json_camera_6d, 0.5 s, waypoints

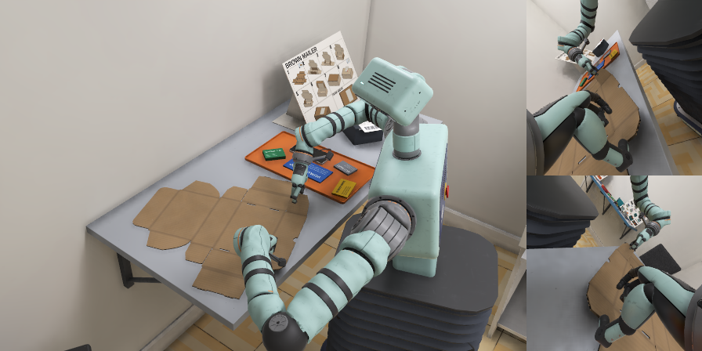R 110 75 1702, -4 86 51, -37 46 -81, 34, tips 13 6 92, 13 69 91, 5 37 63. L 17 233 1481, 2 75 66, -30 63 -71, 33, tips 12 -7 91, 13 -68 91, 5 -37 62. Base. Camera 1098, 0 -81 -59
{"right": {"position": [0.110, 0.075, 1.702], "rotation": [0.930, 0.223, -0.292, -0.365, 0.463, -0.807], "gripper": 0.034, "thumb": [0.013, 0.006, 0.092], "index": [0.013, 0.069, 0.091], "middle": [0.005, 0.037, 0.063]}, "left": {"position": [0.017, 0.233, 1.481], "rotation": [0.955, 0.180, -0.237, -0.297, 0.634, -0.714], "gripper": 0.033, "thumb": [0.012, -0.007, 0.091], "index": [0.013, -0.068, 0.091], "middle": [0.005, -0.037, 0.062]}, "base": [0.000, 0.000, 0.000]}

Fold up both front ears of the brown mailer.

{"right": {"position": [0.090, 0.094, 1.642], "rotation": [0.930, 0.216, -0.297, -0.365, 0.456, -0.811], "gripper": 0.026, "thumb": [0.012, 0.015, 0.089], "index": [0.013, 0.069, 0.092], "middle": [0.005, 0.037, 0.062]}, "left": {"position": [0.037, 0.182, 1.518], "rotation": [0.954, 0.175, -0.242, -0.298, 0.637, -0.711], "gripper": 0.026, "thumb": [0.013, -0.012, 0.090], "index": [0.013, -0.068, 0.092], "middle": [0.005, -0.037, 0.062]}, "base": [0.000, 0.000, 0.001]}
